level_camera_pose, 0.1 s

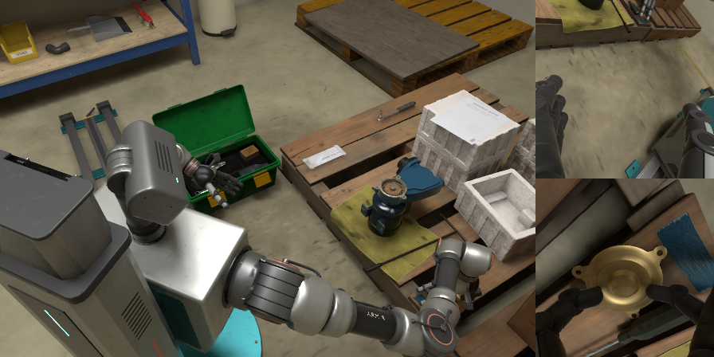R 530 1243 635, 0 100 0, -100 0 5, 42, tips 0 -31 129, 23 101 131, 0 29 131, -23 101 131. L -174 1061 934, 77 51 -38, -15 -43 -89, 126, tips 0 76 145, 23 -74 147, 0 -74 147, -23 -74 147. Base. Camera 1399, -3 72 69, 100 4 0
R632811409500600500400500505042t500500500i500500500m500500500r500500500 L457765483577551462485457411126t500500500i500500500m500500500r500500500 B500500500

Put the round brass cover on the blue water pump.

R632813409501600500400501505042i500502498r500502498
